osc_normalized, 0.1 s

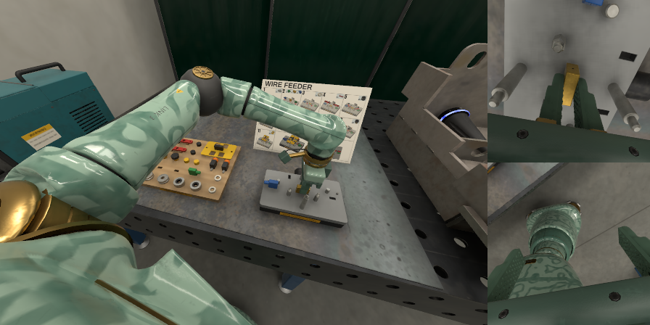R 335 -195 333, 0 0 -100, 0 -100 0, 110. L 516 73 76, 0 0 -100, 93 36 0, 13. Base. Head 35 44. Camera 146 47 495, 59 41 -70, 57 -82 0

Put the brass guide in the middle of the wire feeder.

[0.000, 0.000, 0.000, 0.000, 0.000, 0.000, -1.00, 0.000, 0.000, 0.000, 0.000, 0.000, 0.000, 0.88, 0.000, 0.000, 0.000, 0.000, 0.000]
